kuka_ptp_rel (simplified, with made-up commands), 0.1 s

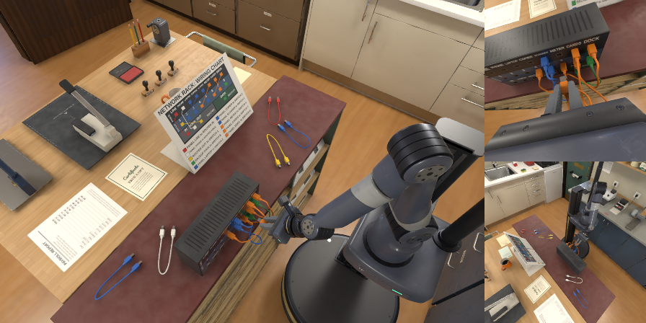R joints 47 26 123 81 -27 131, 251 -357 1011, 1 -69 -73, -100 -4 2, 15. Torso joints 583. Base. Camera 673 -162 2005, -48 -33 -82, -57 82 0

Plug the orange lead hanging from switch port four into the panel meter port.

PTP_REL {A1 1.08, A2 1.02, A3 -1.01, A4 -0.95, A5 0.55, A6 0.75}
GRIP(0.0)
